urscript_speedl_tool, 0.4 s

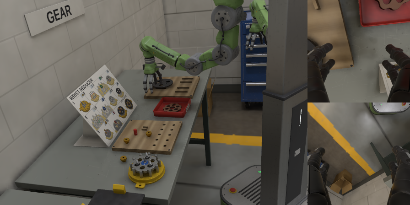R 591 617 1904, 0 100 0, -83 0 -56, 126, tips 18 -74 147, 18 74 147, -18 74 147, -18 -74 147. L -94 685 1603, 0 100 -1, -45 -1 -89, 104, tips 19 60 147, 18 -59 147, -18 -60 147, -18 61 147. Base. Camera 761, -6 44 90, 99 14 0

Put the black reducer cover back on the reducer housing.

speedl(in_tool([0.000, 0.000, 0.000, 0.00, 0.00, 0.00]), a=5) # right
rq_move(0) # right
set_thumb([0.000, 0.000, 0.000]) # right
set_index([0.000, 0.000, 0.000]) # right
set_middle([0.000, 0.000, 0.000]) # right
set_ring([0.000, 0.000, 0.000]) # right
speedl(in_tool([-0.048, -0.234, 0.009, -0.01, -0.01, -0.24]), a=5) # left
rq_move(44) # left
set_thumb([0.000, 0.000, 0.000]) # left
set_index([0.000, 0.000, 0.000]) # left
set_middle([0.000, 0.000, 0.000]) # left
set_ring([0.000, 0.000, 0.000]) # left
set_base([0.000, 0.000, 0.000])
